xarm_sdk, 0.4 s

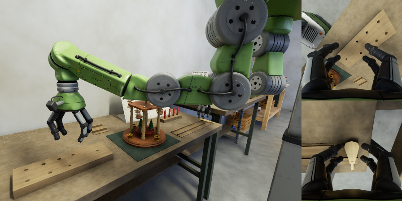R 441 -431 804, 0 1 -100, -2 -100 -1, 47, tips 18 -32 147, 18 32 147, -18 31 147, -18 -32 146. L 431 504 921, 0 0 -100, 74 67 0, 63, tips 19 39 146, 18 -39 147, -18 -39 147, -18 38 146. Base. Camera -91 635 1160, 71 -67 -22, -68 -74 5
right.set_servo_cartesian([441.5, -430.6, 804.5, -179.4, 0.0, -1.0])
right.set_gripper_position(318)
right.move_thumb(18.5, -31.5, 146.9)
right.move_index(18.4, 31.7, 146.5)
right.move_middle(-18.4, 31.4, 146.6)
right.move_ring(-18.4, -31.7, 146.4)
left.set_servo_cartesian([430.9, 504.0, 920.8, -179.7, 0.1, 132.4])
left.set_gripper_position(421)
left.move_thumb(18.7, 39.1, 146.2)
left.move_index(18.4, -39.4, 146.9)
left.move_middle(-18.4, -38.8, 146.9)
left.move_ring(-18.4, 38.4, 146.1)
base.move(0.0, 0.0, 0.0)

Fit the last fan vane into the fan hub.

right.set_servo_cartesian([442.5, -429.1, 791.1, -179.4, 0.6, -0.5])
right.set_gripper_position(316)
right.move_thumb(18.5, -31.6, 146.8)
right.move_index(18.4, 31.8, 146.5)
right.move_middle(-18.4, 31.5, 146.5)
right.move_ring(-18.4, -31.8, 146.3)
left.set_servo_cartesian([430.8, 504.0, 920.8, -179.7, 0.1, 132.5])
left.set_gripper_position(420)
left.move_thumb(18.7, 39.5, 146.2)
left.move_index(18.4, -39.3, 147.0)
left.move_middle(-18.4, -38.7, 147.0)
left.move_ring(-18.4, 38.7, 146.2)
